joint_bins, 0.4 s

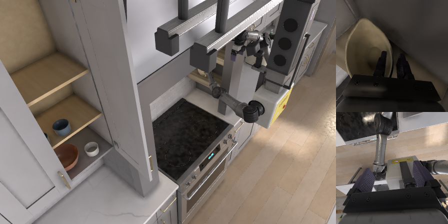R joints 144 3 -79 69 -39 115 -96, 305 58 804, 0 0 -100, 0 -100 0, 94. L joints 74 -17 -41 35 54 -58 -24, 713 -195 368, 38 -64 -67, -86 -51 -1, 27. Torso joints 599. Base. Camera -433 1583 1892, 49 -51 -71, -75 -66 -4

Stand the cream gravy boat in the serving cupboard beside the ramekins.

128 128 128 128 128 128 128 255 128 128 128 127 128 128 128 0 128 128 128 128
